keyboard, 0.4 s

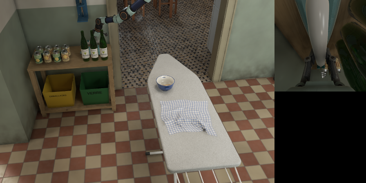R -451 1244 2391, -37 93 -4, 11 0 -99, 28. Base. Camera 1985, -1 62 79, 100 2 0

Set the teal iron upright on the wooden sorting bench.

> r2 x28
